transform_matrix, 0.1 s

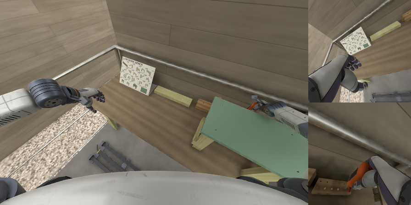R 550 -711 218, 19 -1 -98, 66 -74 14, 37, tips 14 14 128, 20 67 127, -1 66 130, -10 41 57, -22 41 52. L 444 288 412, 0 0 -100, -97 26 0, 54, tips 15 -13 125, 21 -81 126, 4 -82 125, -13 -81 122, -27 -84 109. Base. Head 0 52. Camera 126 -1 844, 62 0 -79, 0 -100 0
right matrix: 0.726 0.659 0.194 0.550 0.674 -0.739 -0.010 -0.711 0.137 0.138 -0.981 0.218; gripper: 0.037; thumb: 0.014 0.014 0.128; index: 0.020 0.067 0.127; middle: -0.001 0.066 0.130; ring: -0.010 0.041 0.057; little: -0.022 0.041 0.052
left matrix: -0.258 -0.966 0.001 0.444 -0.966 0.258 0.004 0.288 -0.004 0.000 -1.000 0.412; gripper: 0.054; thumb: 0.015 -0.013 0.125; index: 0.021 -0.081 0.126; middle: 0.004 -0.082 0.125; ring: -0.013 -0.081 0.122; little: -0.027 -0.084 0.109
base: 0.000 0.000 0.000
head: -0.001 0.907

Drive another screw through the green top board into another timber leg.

right matrix: 0.726 0.659 0.195 0.550 0.674 -0.739 -0.012 -0.711 0.136 0.140 -0.981 0.212; gripper: 0.023; thumb: 0.014 0.038 0.127; index: 0.020 0.048 0.122; middle: 0.002 0.050 0.125; ring: -0.011 0.041 0.058; little: -0.021 0.041 0.052
left matrix: -0.258 -0.966 0.001 0.443 -0.966 0.258 0.003 0.289 -0.004 0.000 -1.000 0.412; thumb: 0.016 -0.012 0.125; index: 0.022 -0.081 0.126
head: -0.003 0.907
